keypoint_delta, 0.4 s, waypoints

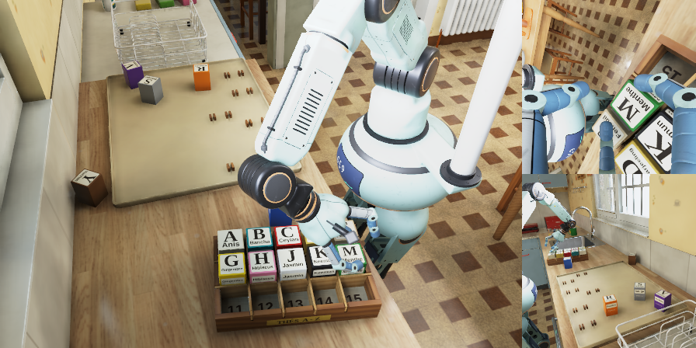R 186 649 509, 71 71 7, -70 71 -8, 63, tips 0 -34 145, 39 18 146, -39 18 146. Base. Camera 764, 0 68 73, 100 0 0

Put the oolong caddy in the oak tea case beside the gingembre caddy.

R432462630460566490409528491t500490501i501504500m500504500 B500500500
